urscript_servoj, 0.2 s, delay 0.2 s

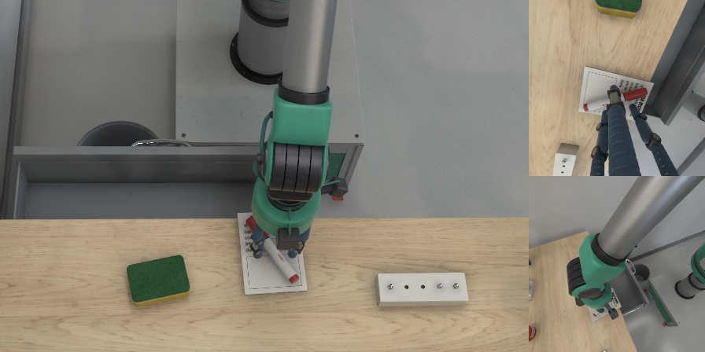R joints 5 26 33 81 0 40 25, 771 -66 190, 0 0 -100, -49 -87 0, 52. Torso joints 152. Camera 1320 -216 1559, -44 9 -89, 4 100 8
servoj([0.0870, 0.4500, 0.5790, 1.4078, -0.0066, 0.7026, 0.4310])
rq_move(152)
set_torso([0.152])

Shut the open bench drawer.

servoj([0.1325, 0.2838, 0.6138, 1.5529, -0.0022, 0.6211, 0.3914])
